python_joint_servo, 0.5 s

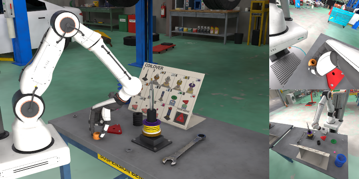R joints 5 23 119 -1 89 -151, 362 43 744, -33 -14 -93, -38 92 0, 18, tips 21 37 176, 22 90 178, 9 62 98, -14 57 87, -30 56 79. Torso joints 380. Camera -114 -1214 1391, 46 83 -31, 87 -49 -2
arm.servo_j([0.082, 0.402, 2.078, -0.024, 1.555, -2.633])
arm.gripper.move(0.018)
arm.move_thumb(0.021, 0.037, 0.176)
arm.move_index(0.022, 0.090, 0.178)
arm.move_middle(0.009, 0.062, 0.098)
arm.move_ring(-0.014, 0.057, 0.087)
arm.move_little(-0.030, 0.056, 0.079)
torso.move(0.380)

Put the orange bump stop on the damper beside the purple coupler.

arm.servo_j([0.082, 0.370, 2.072, -0.045, 1.598, -2.635])
arm.gripper.move(0.003)
arm.move_thumb(0.022, 0.046, 0.175)
arm.move_index(0.023, 0.082, 0.176)
arm.move_middle(0.009, 0.063, 0.090)
arm.move_ring(-0.014, 0.058, 0.081)
arm.move_little(-0.030, 0.059, 0.073)
